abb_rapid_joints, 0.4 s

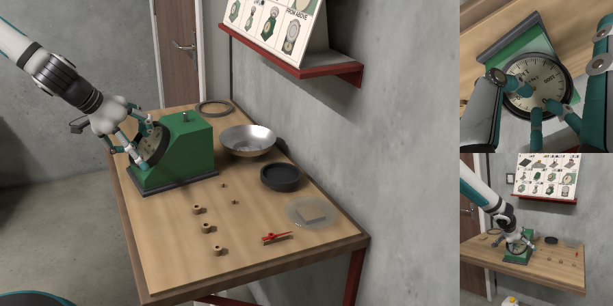R joints 36 -3 135 58 25 -84, 503 -210 131, 64 -2 -77, 77 -1 64, 27, tips 0 -21 133, 110 -36 132, 13 17 133, -13 18 132, -111 -36 131. Torso joints 585. Base. Camera 205 -1087 604, 46 73 -50, 84 -54 -1
MoveAbsJ [35.9,-2.6,134.6,58.3,24.6,-84.4], vmax, fine, tool0;
g_MoveTo 26.7;
Set_thumb [0.0,-20.8,132.7];
Set_index [109.7,-35.8,132.1];
Set_middle [12.8,17.4,132.6];
Set_ring [-12.7,17.7,132.2];
Set_little [-110.9,-35.8,130.9];
Set_torso [584.6];
Set_base [0.0,0.0,0.0];

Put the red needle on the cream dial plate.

MoveAbsJ [32.4,-4.8,131.4,37.5,27.8,-44.0], vmax, fine, tool0;
g_MoveTo 26.4;
Set_thumb [0.0,-21.0,132.8];
Set_index [113.1,-36.6,128.7];
Set_middle [13.1,18.1,132.4];
Set_ring [-12.7,17.2,132.2];
Set_little [-111.9,-36.1,130.0];
